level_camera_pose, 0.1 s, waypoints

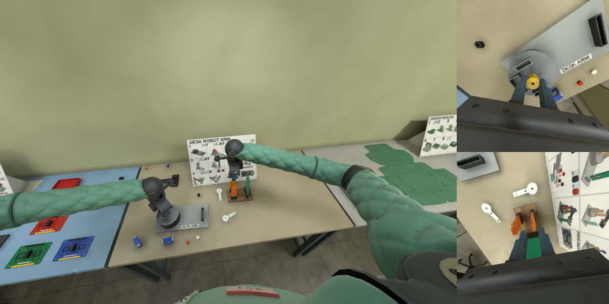R 29 679 515, 0 100 0, -10 0 99, 24. L -310 741 351, 0 100 1, 77 1 -63, 25. Base. Camera 843, 0 69 72, 100 0 0
R507670379500600500490500599024 L422685338500600501577501437025 B500500500

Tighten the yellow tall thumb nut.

L423685338500600501578501437000
